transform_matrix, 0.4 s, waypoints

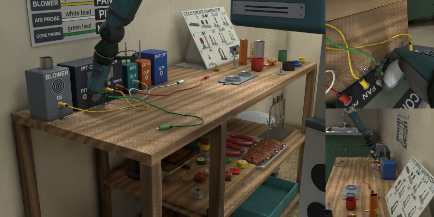R 651 270 840, 64 -34 -69, -24 77 -60, 2, tips 17 34 107, 19 56 108, 6 45 62. Base. Camera -510 832 1192, 78 -55 -30, -58 -81 -2
matrix: -0.729 -0.239 0.641 0.651 -0.548 0.766 -0.337 0.270 -0.411 -0.597 -0.689 0.840; gripper: 0.002; thumb: 0.017 0.034 0.107; index: 0.019 0.056 0.108; middle: 0.006 0.045 0.062
base: 0.000 0.000 0.000

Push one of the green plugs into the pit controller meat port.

matrix: -0.727 -0.235 0.645 0.661 -0.544 0.770 -0.333 0.273 -0.419 -0.593 -0.688 0.841; gripper: 0.000; thumb: 0.018 0.051 0.097; index: 0.022 0.038 0.095
